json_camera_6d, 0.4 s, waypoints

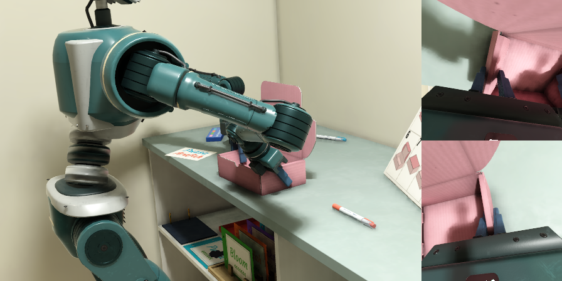R 199 106 1576, 59 65 48, 49 18 -85, 9. L 86 51 1742, 12 98 18, 49 9 -87, 27. Base. Camera 1338, -8 -96 -25
{"right": {"position": [0.199, 0.106, 1.576], "rotation": [0.638, -0.740, 0.213, 0.493, 0.180, -0.851], "gripper": 0.009}, "left": {"position": [0.086, 0.051, 1.742], "rotation": [0.863, -0.192, 0.466, 0.489, 0.094, -0.867], "gripper": 0.027}, "base": [0.000, 0.000, 0.000]}

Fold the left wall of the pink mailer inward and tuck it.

{"right": {"position": [0.199, 0.109, 1.577], "rotation": [0.632, -0.746, 0.210, 0.494, 0.179, -0.851], "gripper": 0.000}, "left": {"position": [0.085, 0.061, 1.747], "rotation": [0.863, -0.195, 0.466, 0.489, 0.097, -0.867], "gripper": 0.018}, "base": [0.000, 0.000, 0.000]}
